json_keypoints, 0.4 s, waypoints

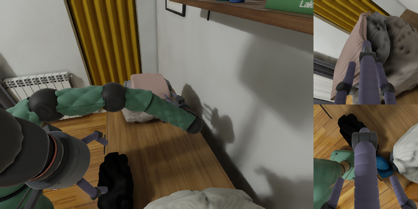R 387 264 317, -16 44 -88, 81 57 14, 102. L 295 815 151, -78 63 -6, 56 66 -50, 43. Camera 632 164 645, -44 67 -59, 85 53 -3
{"right": {"points": [407.0, 211.2, 423.0, 338.0, 229.6, 308.9, 436.9, 299.1, 325.5]}, "left": {"points": [388.3, 740.4, 157.6, 312.7, 836.2, 135.0, 277.1, 794.7, 166.9]}}

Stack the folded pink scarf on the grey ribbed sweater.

{"right": {"points": [407.2, 211.1, 422.9, 338.1, 229.5, 308.9, 437.0, 299.0, 325.4]}, "left": {"points": [381.7, 745.3, 157.5, 306.2, 841.1, 134.7, 270.5, 799.7, 166.7]}}
